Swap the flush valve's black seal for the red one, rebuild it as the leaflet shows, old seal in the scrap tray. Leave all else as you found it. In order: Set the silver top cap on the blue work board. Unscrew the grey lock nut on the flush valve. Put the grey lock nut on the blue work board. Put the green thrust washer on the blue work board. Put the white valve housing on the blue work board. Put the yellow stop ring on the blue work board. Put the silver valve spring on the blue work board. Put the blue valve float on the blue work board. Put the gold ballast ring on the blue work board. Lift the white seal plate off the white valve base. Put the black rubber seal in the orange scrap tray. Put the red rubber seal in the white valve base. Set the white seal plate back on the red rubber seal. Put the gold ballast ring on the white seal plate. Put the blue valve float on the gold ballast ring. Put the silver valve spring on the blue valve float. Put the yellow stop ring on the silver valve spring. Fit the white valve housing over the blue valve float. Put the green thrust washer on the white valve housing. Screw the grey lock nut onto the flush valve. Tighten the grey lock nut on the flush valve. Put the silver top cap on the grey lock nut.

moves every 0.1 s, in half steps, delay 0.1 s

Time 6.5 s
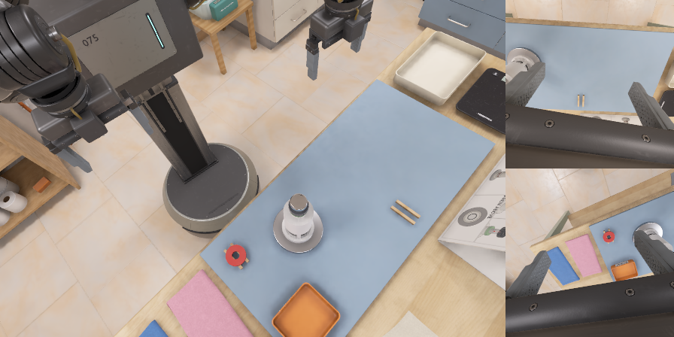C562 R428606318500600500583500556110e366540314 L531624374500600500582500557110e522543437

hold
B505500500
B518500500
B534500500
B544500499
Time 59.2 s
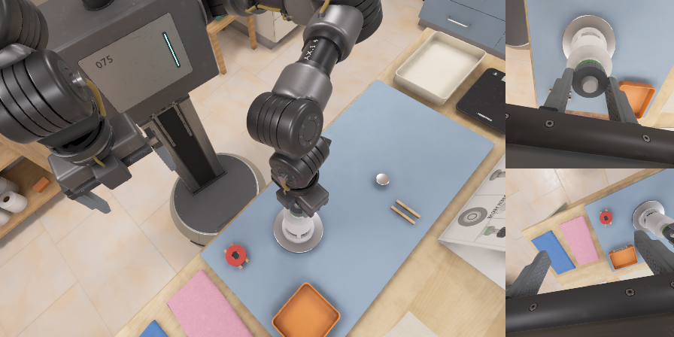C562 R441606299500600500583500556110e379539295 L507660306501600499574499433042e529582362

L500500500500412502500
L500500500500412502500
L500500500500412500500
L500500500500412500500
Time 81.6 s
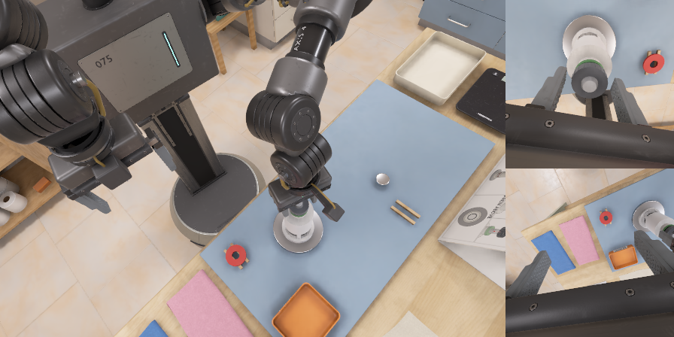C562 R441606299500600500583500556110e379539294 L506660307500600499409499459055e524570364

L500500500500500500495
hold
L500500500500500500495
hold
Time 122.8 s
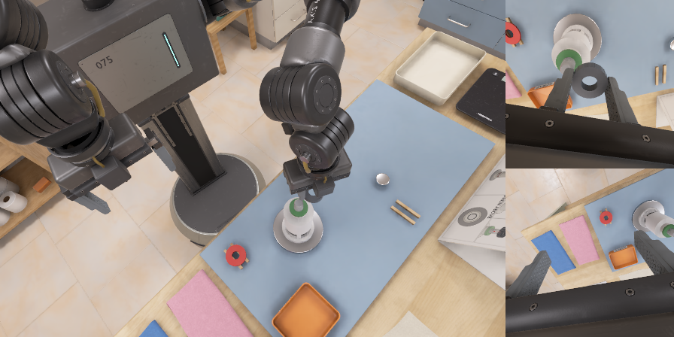C562 R441606299500600500583500556110e379539295 L518650311500600500598500520042e529566371

L564498527500540500500
L564502523500540500500
L562510523500540500500
L558518523500538500500
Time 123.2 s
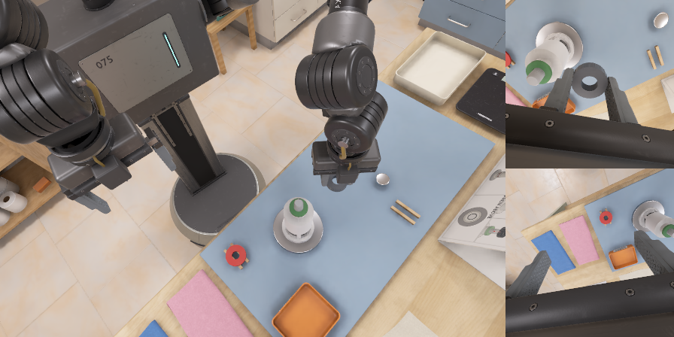C562 R441606299500600500583500556110e379539295 L530650316500600500600500492042e534566377

L558530525500540498500
L560544525498540500500
L554558525500540500500
L552568525500540500500
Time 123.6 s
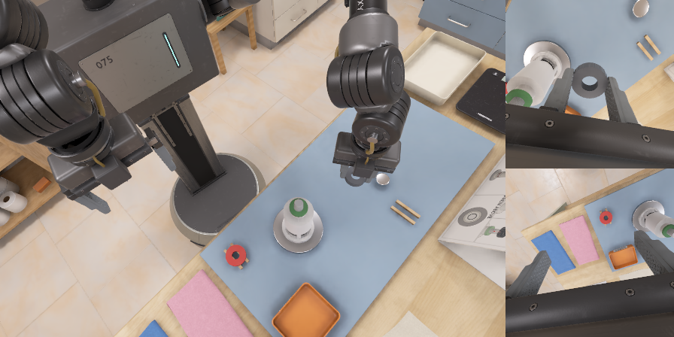C562 R441606299500600500583500556110e379539295 L541658321500600500594500466042e539570381

L546574520500540498500e534552510
L544576516498540498500e536564510
L542578514500540500500e534572508
L542578512500538500500e526566504
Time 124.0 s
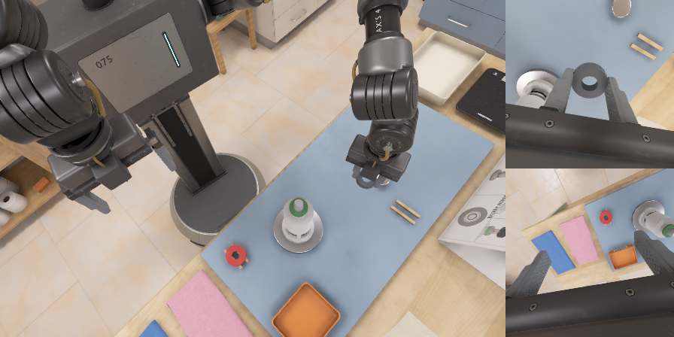C562 R441606299500600500583500556110e379539295 L550673325500600500581500442042e546581383

L536578510500534500500e520560502
L528578508500530500500e516560500
L518576506500526500500
L512574502498520498500
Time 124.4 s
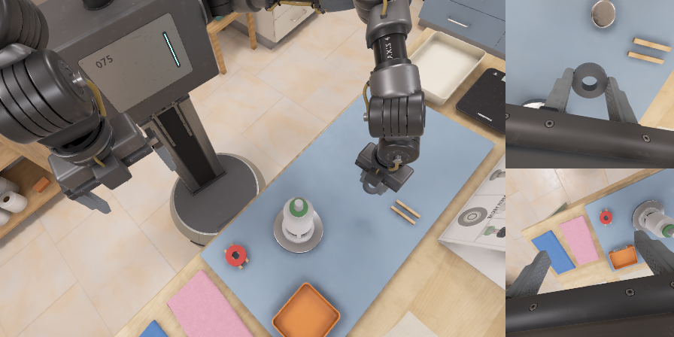C562 R441606299500600500583500556110e379539295 L556688326499600501567501426042e549593382

L506574500498518498500
L502572500500516500500e502558492
L500560500500514500500e502552494
L500546502500510500500
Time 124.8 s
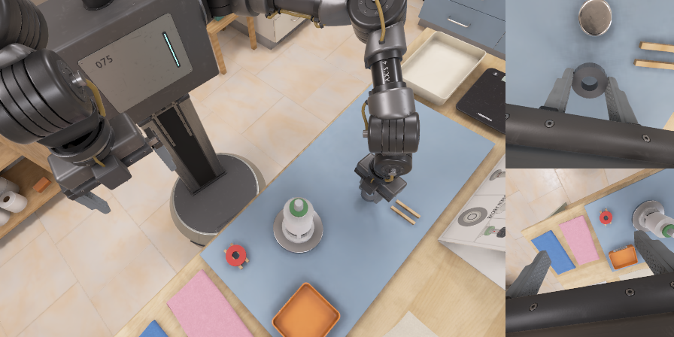C562 R441606299500600500583500556110e379539295 L556702326500600500558500419042e549604380

L500524502
hold
hold
hold
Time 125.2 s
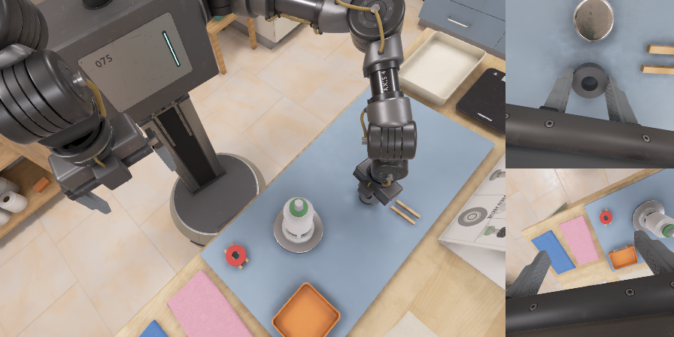C562 R441606299500600500583500556110e379539294 L557705327500600500557500418042e549606380

hold
L500500500
L500502500
L500504500
L498506500
hold
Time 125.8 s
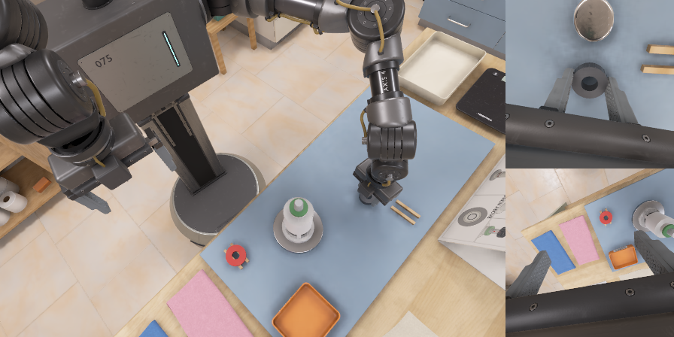C562 R441606299500600500583500556110e379539294 L557706327500600500557500418042e549606380

L500504502
L500500500
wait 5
L500500502
L500502502
hold
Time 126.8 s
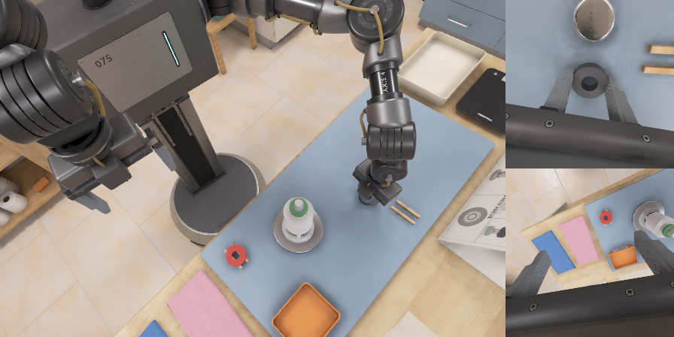C562 R441606299500600500583500556110e379539294 L556706327500600500557500418042e549606380

L500504500
hold
L500504500500500500518
hold
hold
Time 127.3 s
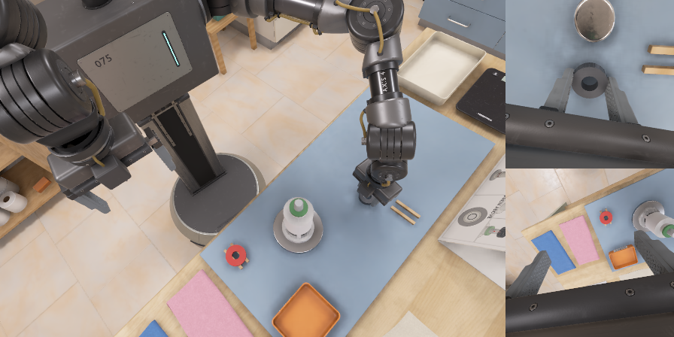C562 R441606299500600500583500556110e379539294 L556706327500600500557500418047e549607380

L500502500
hold
hold
hold
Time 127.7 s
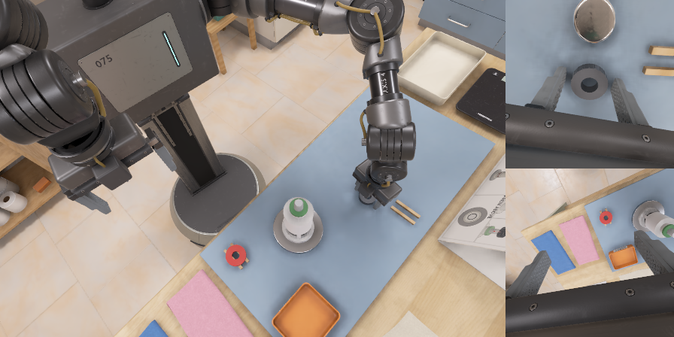C562 R441606299500600500583500556110e379539294 L556706327500600500557500418060e549607380

hold
L500486500500504500500
L500468502500508500500
L500442502500512500500
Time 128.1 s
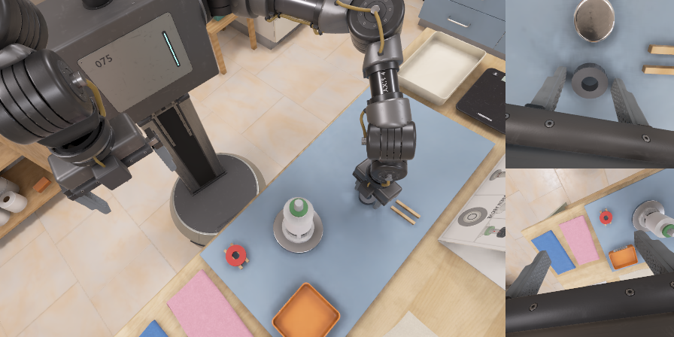C562 R441606299500600500583500556110e379539294 L556704327500600500555500416060e549605381

L500424500500514500500
L496412498500516500500
L492408498500518500500
L486410496500524500500
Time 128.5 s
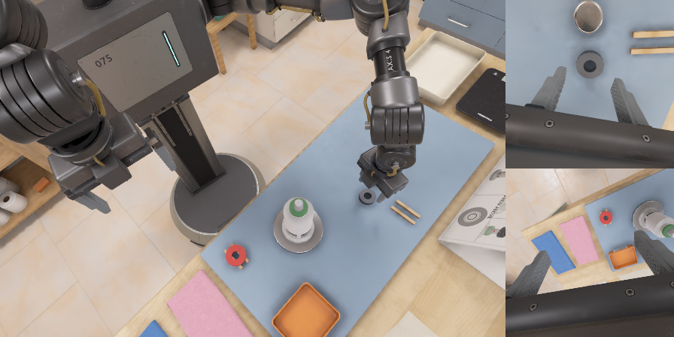C562 R441606299500600500583500556110e379539294 L556688327500600500546500411060e550594383

L480416496500528500500e488438504
L474426494500532500500
L470434492500536500500
L466434488500538500500
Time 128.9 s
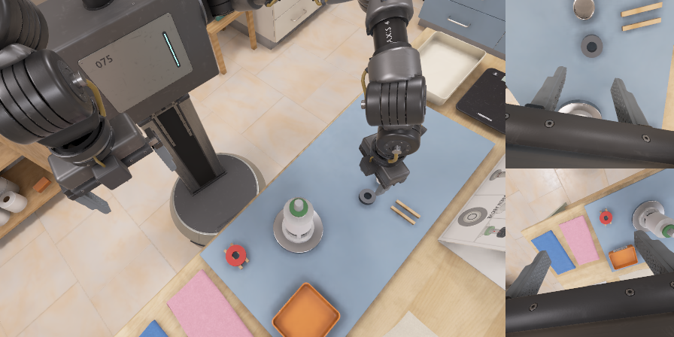C562 R441606299500600500583500556110e379539295 L551673326500600499526499403060e548583384

L464434486502538500503
L462434484502538500500
L460436486502538500500
L458438486500538500496
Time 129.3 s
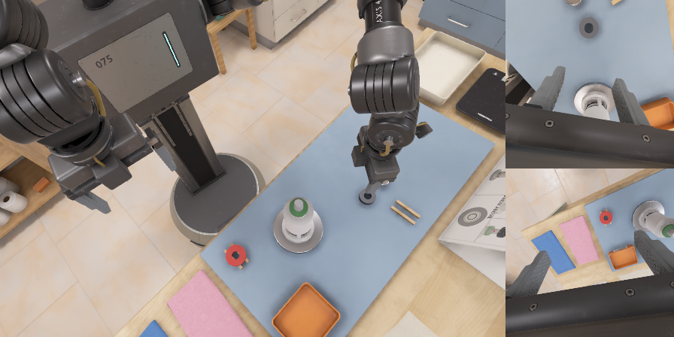C562 R441606299500600500583500556110e379539295 L544660323500600500500500400063e543575382

L456442484500538500500
L454452482500538502500
L450462480500538502500e468464482
L446470479500538500500
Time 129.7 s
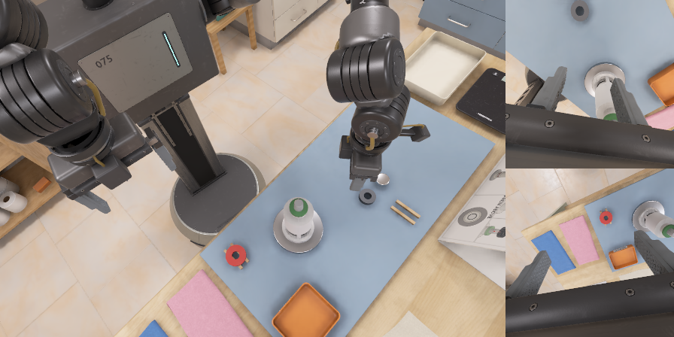C562 R441606299500600500583500556110e379539294 L535650319500600500475500403059e538567380

L442478479500538500500
L440486477500540500500
L438492475500540500500
L438496473500538500503
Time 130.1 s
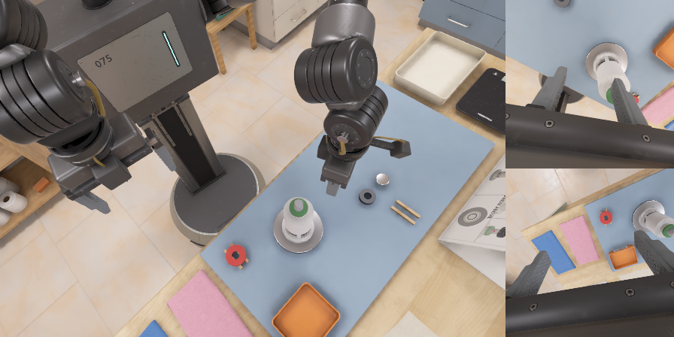C562 R441606299500600500583500556110e379539294 L524647315500600500450500413059e531563375

L436500473500538500500
L436504473500538500500
L438506477500538500494
L448514479500534500500
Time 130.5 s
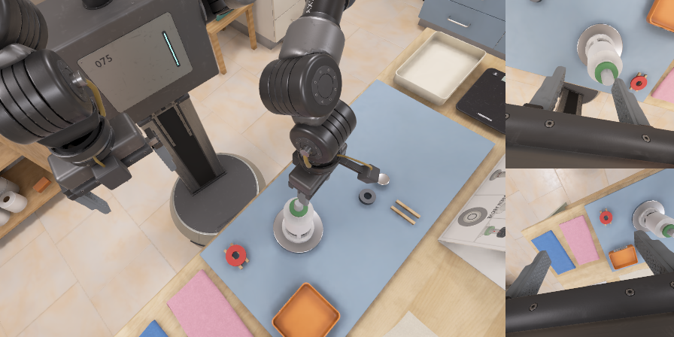C562 R441606299500600500583500556110e379539294 L512648310500600500430500429062e525562369

L460524484500532502492
L478532490500524502500
L494532496500518500500
L502522500
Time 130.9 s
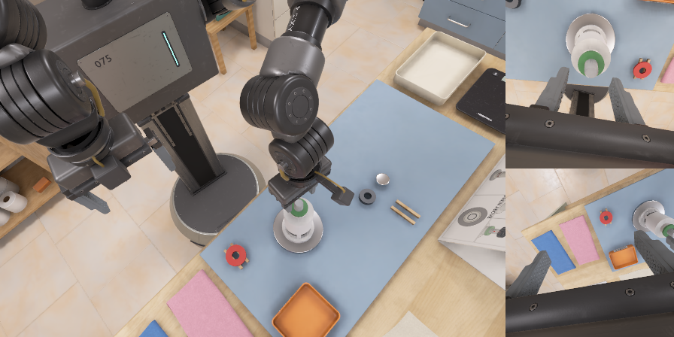C562 R441606299500600500583500556110e379539294 L507653307500600500418500442054e523565365

hold
hold
hold
hold
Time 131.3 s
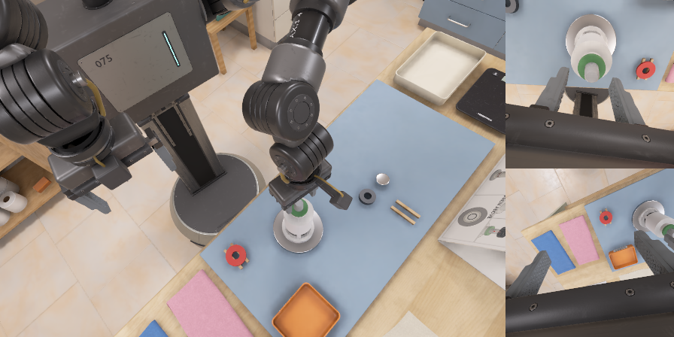C562 R441606299500600500583500556110e379539294 L507654307500600500417500444054e523566365

L500508500
L498514498
L498522498
L496522498500500500503
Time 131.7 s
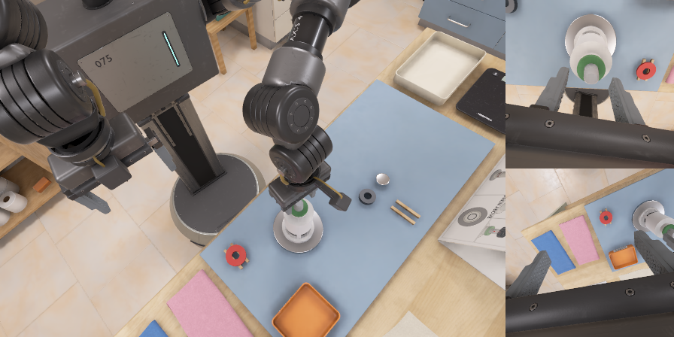C562 R441606299500600500583500556110e379539294 L506657307500600500417500444054e523567364

L498526500
L498526500
L500526500500500500496
L500522500e502508496
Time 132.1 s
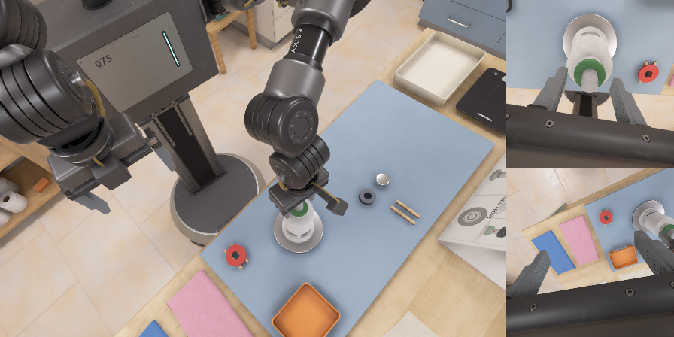C562 R441606299500600500583500556110e379539294 L506662307500600500417500444057e524570363

Le500502500
hold
hold
L500498500500500500496
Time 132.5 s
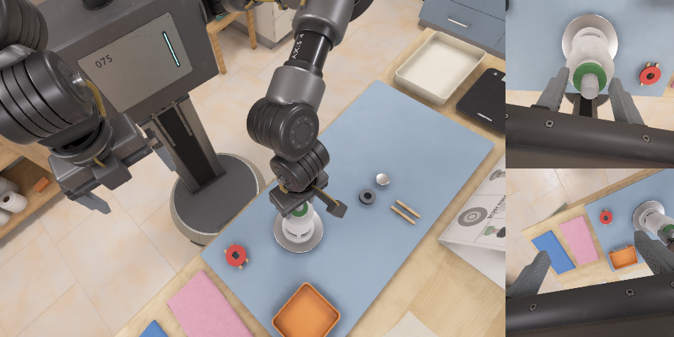C562 R441606299500600500583500556110e379539294 L506663307500600500417500444053e524571363

hold
L500500500500500500496
hold
L500500500500500500496
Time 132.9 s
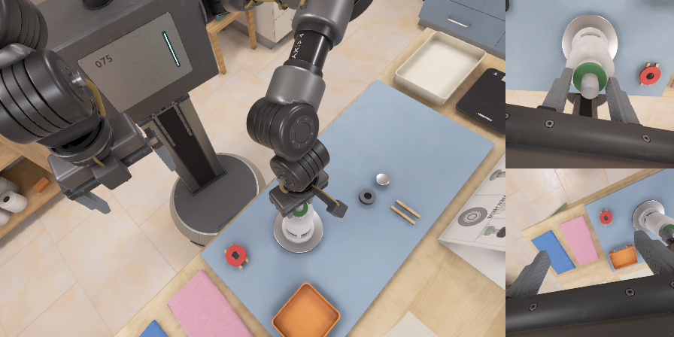C562 R441606299500600500583500556110e379539294 L506663307500600500417500444045e524571363

L500500500
L500500500500500500496
hold
L500500500500500500496
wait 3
L500490500
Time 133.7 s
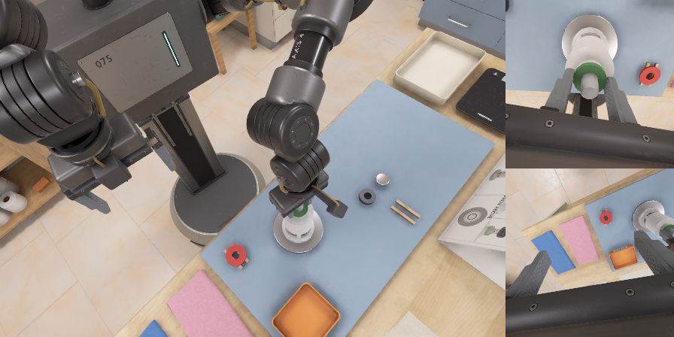C562 R441606299500600500583500556110e379539294 L506663307500600500417500444040e524571362

L498480500
L498472500
L498470500
L500470500
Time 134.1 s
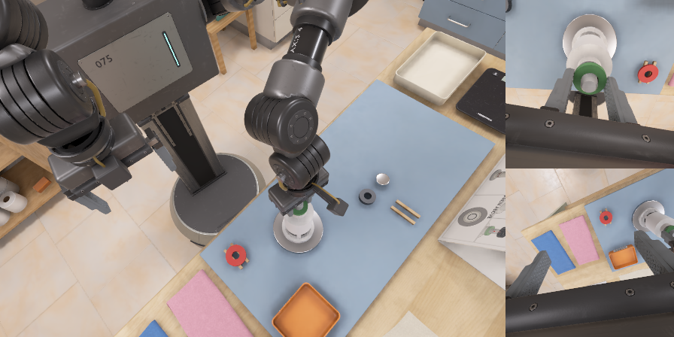C562 R441606299500600500583500556110e379539294 L506659307500600500417500444040e523568363

L500468500
L500468500
L502466502
L512466506
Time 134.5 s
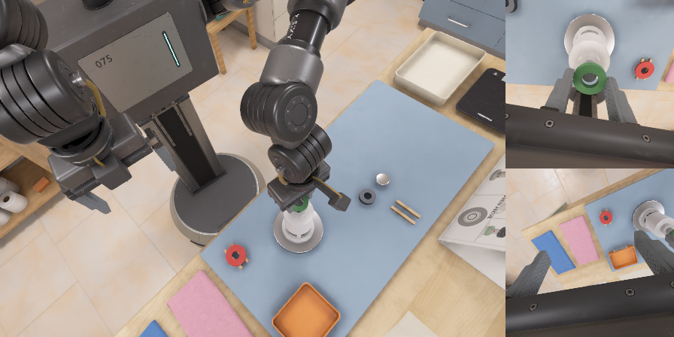C562 R441606299500600500583500556110e379539294 L506653307500600500417500444040e522565365

L530468510
L554480519
L576494525
L590502529
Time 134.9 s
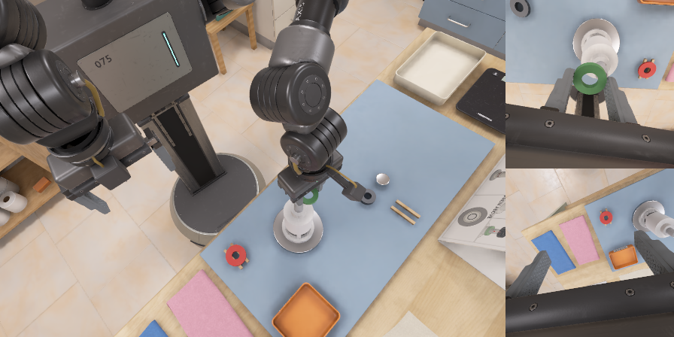C562 R441606299500600500583500556110e379539294 L515648310500600500417500444040e525562370

L596506527e538502536
L590520527e536508530
L582536523e542528522
L568562519e546554512
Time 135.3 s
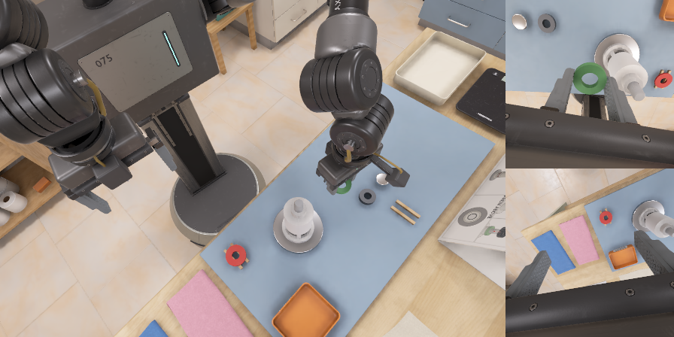C562 R441606299500600500583500556110e379539294 L533652315500600500417500444040e533565376

L554578511e538562502
L540594502500500500500
L530596494e524574488
L522594494e522576486
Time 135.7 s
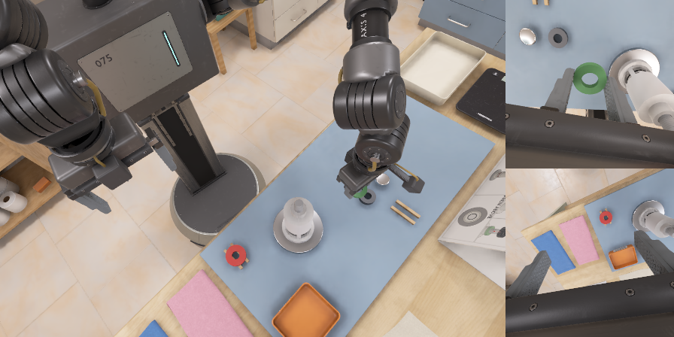C562 R441606299500600500583500556110e379539294 L541669316499600500417500444040e539578375

L516590496e516570488
L512582498e510556490
L508578500e506550492
L504572500
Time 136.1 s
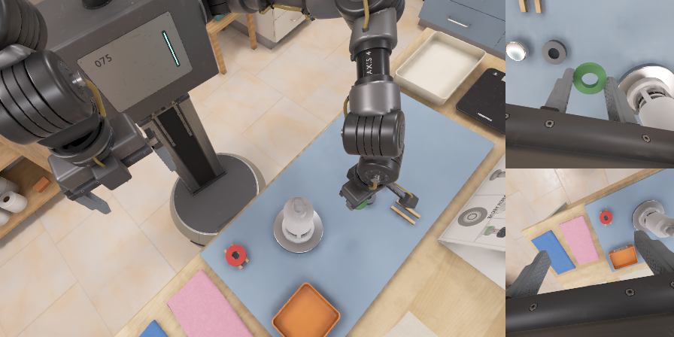C562 R441606299500600500583500556110e379539294 L544685316500600500418500443040e541590372

L498574502
L498570502e508564496
L498568502e508560498
L500556502
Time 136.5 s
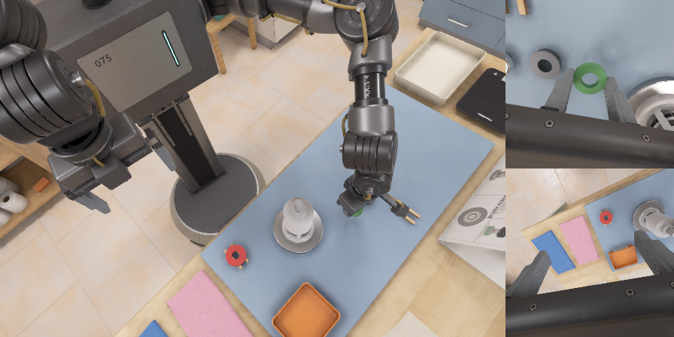C562 R441606299500600500583500556110e379538294 L544699316500600500418500443040e542601371

L500540500
L500522498
L498514500
L498510500
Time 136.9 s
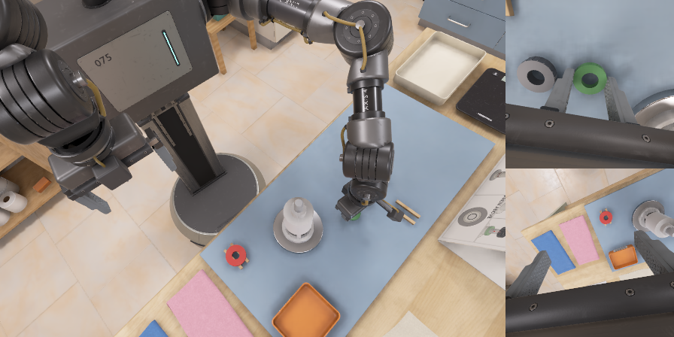C562 R441606299500600500583500556110e379539294 L544705316500600500418500443040e542605370

L498508500
hold
hold
L500504500500500500514
hold
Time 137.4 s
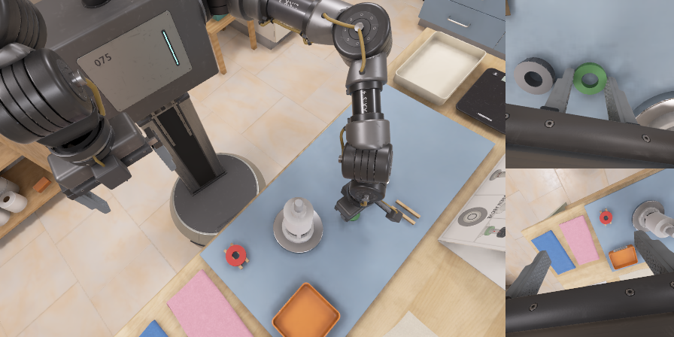C562 R441606299500600500583500556110e379539294 L544706316500600500418500443040e541606369

hold
hold
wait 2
Re500506508 L498484500
L498464500
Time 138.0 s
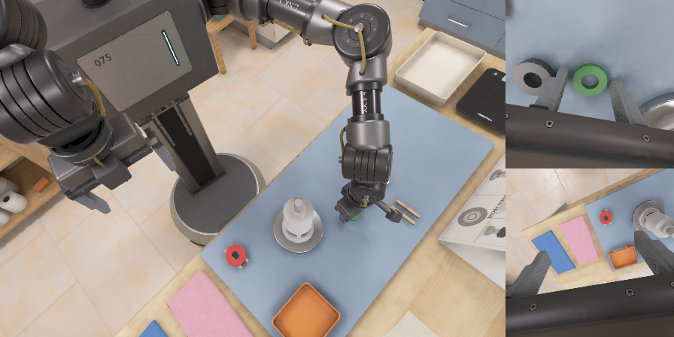C562 R441606299500600500583500556110e379539294 L544707316500600500418500443054e542606370

L500438500
L502416500
L500404502
L498400502
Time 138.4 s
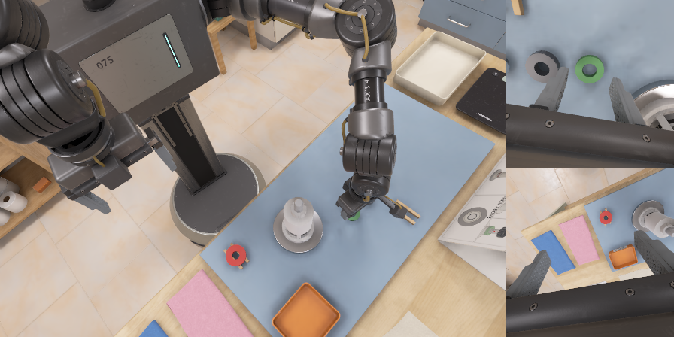C562 R441606299500600500583500556110e379539295 L544694316500600500418500443054e543597372

L494398502
L490396502500500500503
L486394504
L480396506e484428514
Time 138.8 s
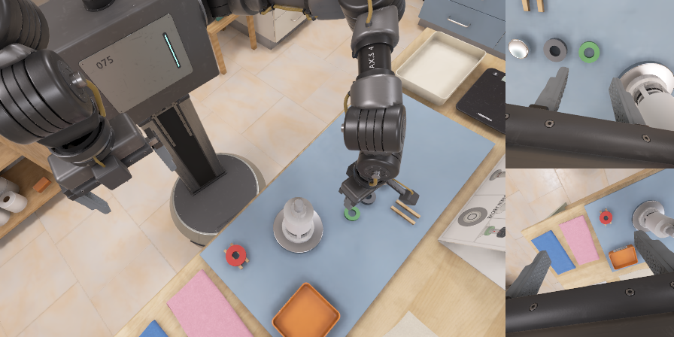C562 R441606299500600500583500556110e379539295 L543674316500600499418500443054e542584376

L470398502500500502497e472418508
L458406498e464424502
L440420487e460438492
L420438481e452446482
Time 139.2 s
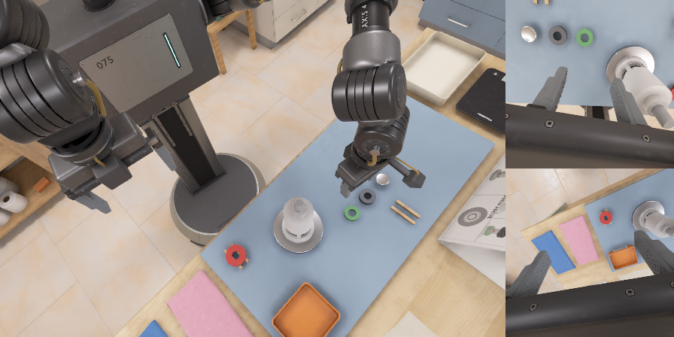C562 R441606299500600500583500556110e379540295 L536655316500600499418499443052e536570377

L408464475502500500500e452460472
L402484473e454480464
L404498469e458496460
L412508469500500500503
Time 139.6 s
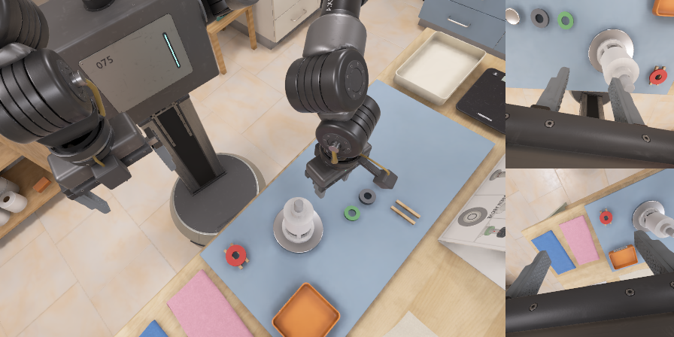C562 R441606299500600500583500556110e379539295 L519648311500600500418500443052e527565370

L434522475
L458534486500500500496
L480538494
L494536498
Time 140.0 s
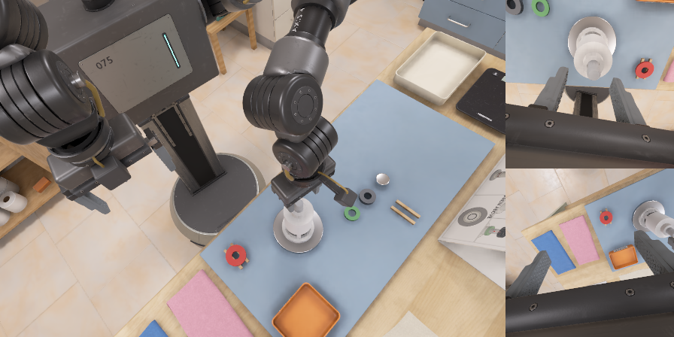C562 R441606299500600500583500556110e379539295 L507653307500600500418500443055e523568364

L500522500498500502496
hold
L500500502500500500500
hold
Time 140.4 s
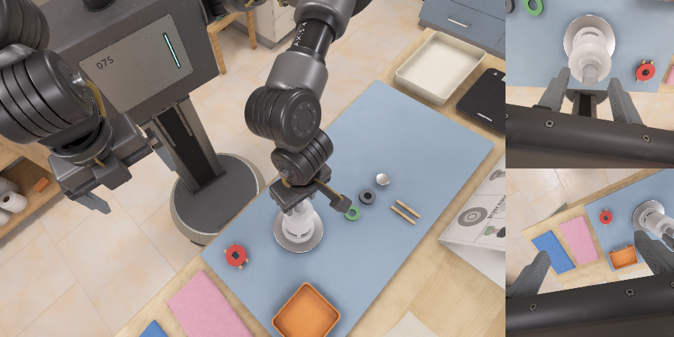C562 R441606299500600500583500556110e379539295 L507657307499600499418499443050e525570364

L500498500
hold
hold
hold
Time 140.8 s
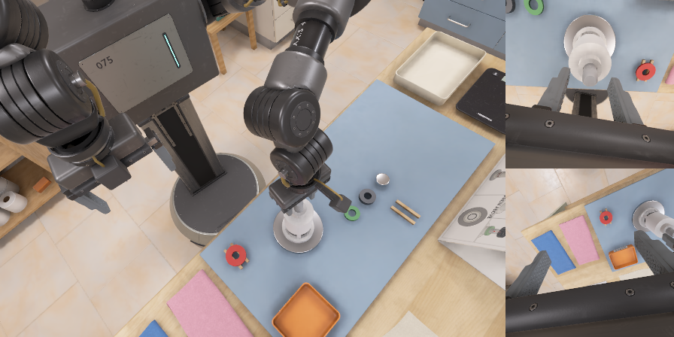C562 R441606299500600500583500556110e379539295 L507657307500600500418500443050e524570364

hold
L500510500500500500503
L500522502
L500530502
L498532500500500500495
